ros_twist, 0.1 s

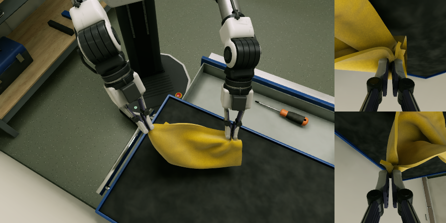R 803 -118 1203, 52 20 -83, -34 94 1, 3. L 849 101 1107, 52 -20 -83, 34 94 -1, 5. Camera 1087 -117 1766, -47 9 -88, 28 96 -5

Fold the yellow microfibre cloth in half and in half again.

right_twist: {linear: {x: 0.057, y: -0.019, z: -0.049}, angular: {x: -0.01, y: -0.08, z: 0.07}}
right_gripper: {position: 0.000}
left_twist: {linear: {x: 0.036, y: -0.003, z: -0.026}, angular: {x: -0.12, y: -0.15, z: 0.00}}
left_gripper: {position: 0.004}
